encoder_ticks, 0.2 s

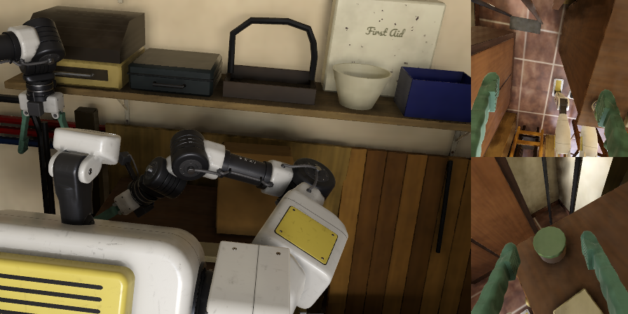R joints 120 19 -70 126 -69 -17 128, 468 93 88, 30 68 -67, 92 -40 0, 81. L joints 169 21 -132 80 -84 49 134, 593 291 188, 0 0 -100, 0 -100 0, 124. Torso joints 459. Camera -475 -285 743, 90 6 -44, 10 -99 6
3411,2260,1252,3476,1266,1856,3505,81,3968,2282,551,2953,1095,2609,3567,124,459

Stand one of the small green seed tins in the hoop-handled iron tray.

3410,2261,1251,3477,1267,1854,3504,81,3968,2281,550,2952,1095,2610,3567,124,459
